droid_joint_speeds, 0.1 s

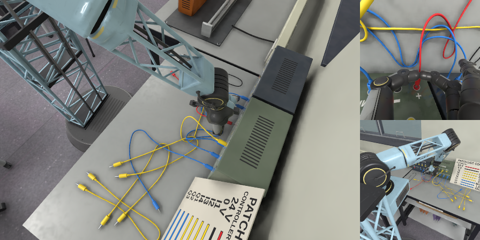R joints 37 84 41 78 -54 25 -74, 856 -74 52, 25 26 -93, -6 96 26, 0, tips 0 -12 160, 30 101 174, 0 7 161, -30 101 173. Torso joints 854. Camera 811 -469 712, -15 44 -89, 93 37 3

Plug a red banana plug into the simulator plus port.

[-0.04, -0.07, -0.10, 0.10, -0.03, -0.19, 0.17, 1.00, 0.000, 0.000, 0.000, 0.000, 0.014, -0.012, 0.000, -0.018, -0.009, 0.000, 0.000, 0.000, 0.000]
